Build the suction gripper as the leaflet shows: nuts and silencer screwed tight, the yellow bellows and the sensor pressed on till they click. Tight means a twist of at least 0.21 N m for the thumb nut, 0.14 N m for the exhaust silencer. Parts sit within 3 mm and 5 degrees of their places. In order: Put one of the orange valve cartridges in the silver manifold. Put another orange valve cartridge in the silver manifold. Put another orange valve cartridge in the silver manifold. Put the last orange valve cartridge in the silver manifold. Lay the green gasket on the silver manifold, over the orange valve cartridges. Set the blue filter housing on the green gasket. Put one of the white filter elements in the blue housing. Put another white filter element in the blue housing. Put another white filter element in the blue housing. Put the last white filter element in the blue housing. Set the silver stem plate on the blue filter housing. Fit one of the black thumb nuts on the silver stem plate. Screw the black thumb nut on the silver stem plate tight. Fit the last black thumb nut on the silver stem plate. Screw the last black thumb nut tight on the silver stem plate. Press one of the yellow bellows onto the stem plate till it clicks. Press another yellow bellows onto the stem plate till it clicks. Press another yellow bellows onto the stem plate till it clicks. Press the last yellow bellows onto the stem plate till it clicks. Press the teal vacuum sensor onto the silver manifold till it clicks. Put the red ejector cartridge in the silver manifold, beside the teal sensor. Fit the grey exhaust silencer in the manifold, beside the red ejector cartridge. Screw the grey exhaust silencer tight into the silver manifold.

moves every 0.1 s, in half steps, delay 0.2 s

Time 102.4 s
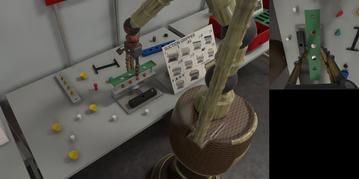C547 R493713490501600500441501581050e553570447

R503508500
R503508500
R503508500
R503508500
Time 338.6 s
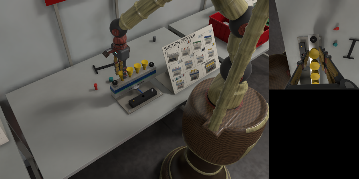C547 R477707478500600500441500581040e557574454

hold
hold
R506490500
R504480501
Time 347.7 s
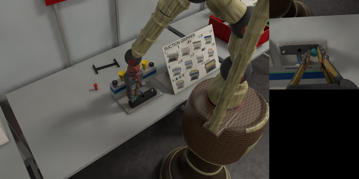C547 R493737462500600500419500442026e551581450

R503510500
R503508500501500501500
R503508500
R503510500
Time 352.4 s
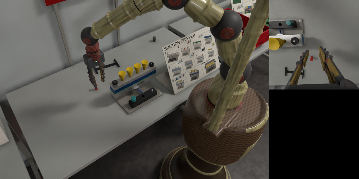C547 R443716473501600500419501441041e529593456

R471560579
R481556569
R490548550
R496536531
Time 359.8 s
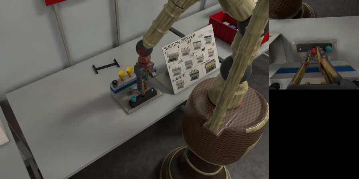C547 R506731472500600500419500441020e562576454

R503508500
R503508500
R503508500500500503500
R503508500
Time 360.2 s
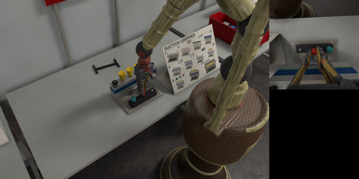C547 R506734472500600500419500441020e561577454

R503506500
R503506500
R503508500
R503508500
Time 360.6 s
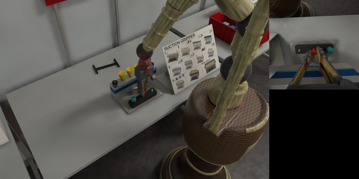C547 R506736472499600500419500441020e559578455

R503508500
R503508500
R503506500
hold
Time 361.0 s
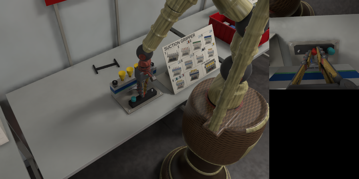C547 R506738472499600500419500441020e558579455

R503498500
hold
hold
R503496500500500500525
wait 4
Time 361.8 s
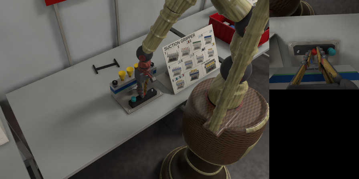C547 R506739472499600500419500441020e557579455

hold
hold
hold
hold
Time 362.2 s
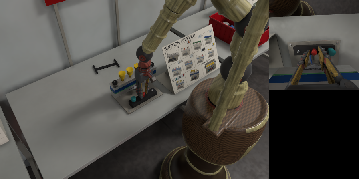C547 R506739472499600500419500441042e557579455

hold
R503496500
R503492500
R503478500
R504456501
R505430507
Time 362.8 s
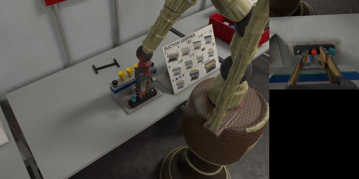C547 R506738472499600500419500441045e559579455

R505406518500498500500
R509394529
R509390538
R511392545500498497500
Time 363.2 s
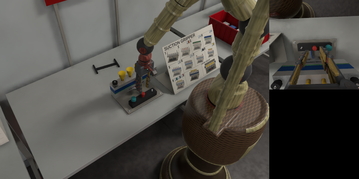C547 R507723474499600500420499441045e571570452

R508394551
R512412562501496499500
R517440580501496499500
R520468597500494497500
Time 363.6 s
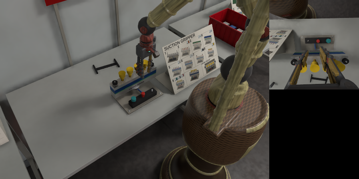C547 R508702484499600500420499439045e582564450

R521486608499494499500
R521496614501494499500
R524500613503494500500
R524506611503494500500
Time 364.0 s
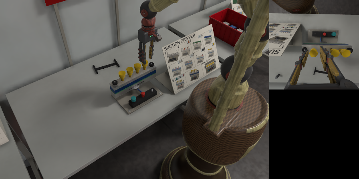C547 R512696503499600498423498436045e581565457

R524514611503494500500
R521524611503494500500
R523530609501494499500
R523534609501494499500
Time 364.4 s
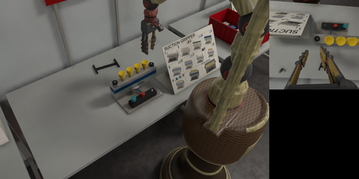C547 R515699526499600499426499433045e576569469

R523536609503492500500
R522536606504492501500
R522536606503494500500
R522536606503494500500
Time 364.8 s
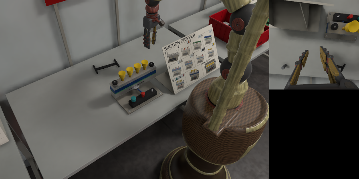C547 R519706548500600498429498429045e572576484

R522538606503494500500
R521536605503494500500
R521536605503494500500
R521536605503494500500
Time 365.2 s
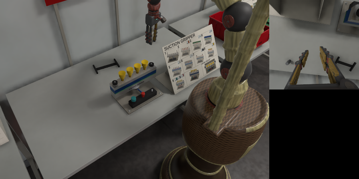C547 R523714570500600498433498426045e569586500

R521538605503494500500
R520536607503494500500
R521536605503494500500
R521536605504494501500
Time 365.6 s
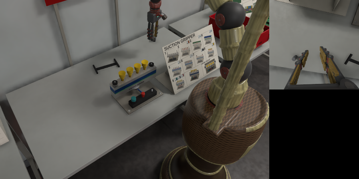C547 R526722592500600498436499423045e568600515

R519536604504494501500
R519538595503494500500
R515538581
R511536559503496500500
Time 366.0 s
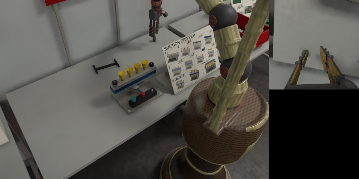C547 R530729614500600499439499421045e569617529

R506528535
R504518514
R502508504
hold
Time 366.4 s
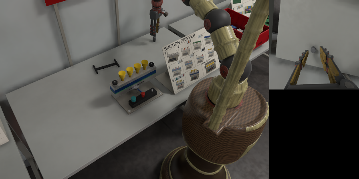C547 R532737625500600499441499419045e569627535

R501500499
hold
hold
hold
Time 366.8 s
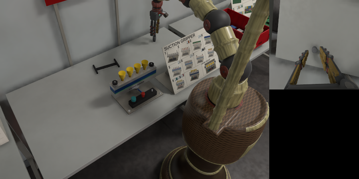C547 R532738626500600499441499419045e569628535

hold
hold
R498496493
hold
R498494493
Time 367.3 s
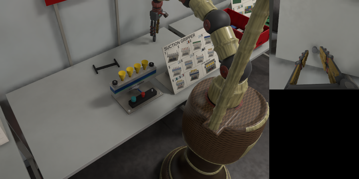C547 R532738626500600499441499419045e569628535

hold
hold
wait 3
R500500497500500500490
R500504497
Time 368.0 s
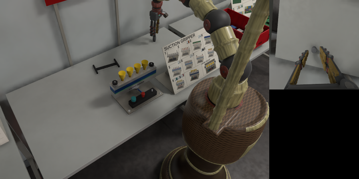C547 R532737625500600499441499419045e569628535

R497518497
R496528499
R499532499
R500524497
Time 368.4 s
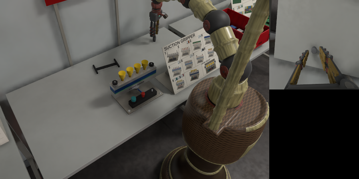C547 R531741625500600499441499419037e568631536

R501512496
R501502496
hold
hold
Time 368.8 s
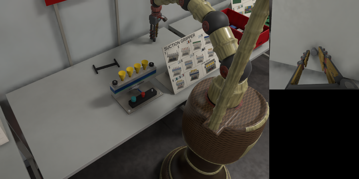C547 R531746626500600499441499419035e568633536

R500496497503500500481
hold
R500496497500500500500
R500494497
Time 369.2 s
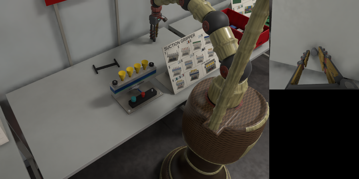C547 R531746626500600500441500419035e568633536

hold
hold
hold
hold
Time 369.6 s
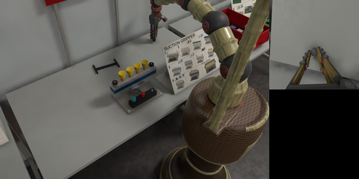C547 R531746626500600500441500419024e568633536

R501494496500500500490
R501490496
R500476494
R500452492500498500500
R497434476500494500500
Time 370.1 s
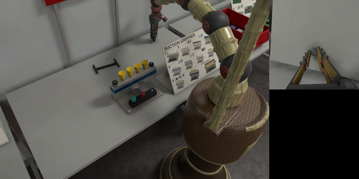C547 R531744626500600499441499419024e568632536

R495426449500488500500
R490432421500482500500
R487442404500478500500
R482452398499474499500
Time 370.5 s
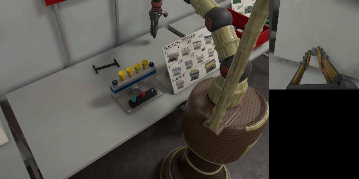C547 R530731617499600500447500415024e569616528

R481456396499474499500
R476456395499474499500
R476456395497474500500
R473454395497474500500
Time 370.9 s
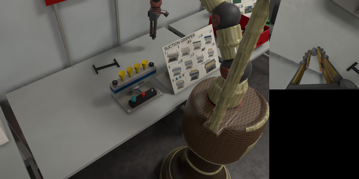C547 R526722596500600501464501407024e568599514

R473454395496474499500
R473454395497474497500
R474456398499472499500
R475456396497472500500
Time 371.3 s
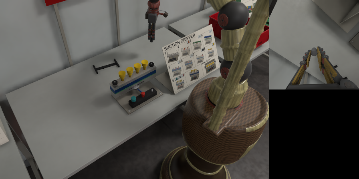C547 R521713575500600501481501402024e569587499

R475456396497474500500
R476454398497474500500
R481454396497474500500
R483456396497474500500
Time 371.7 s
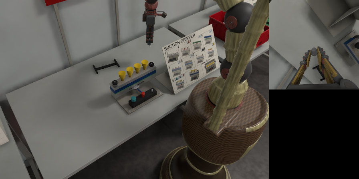C547 R516705554500600501500501400024e571577485

R485456395497474500500
R488456394497474500500
R492454396499474499500
R496456394499472499500
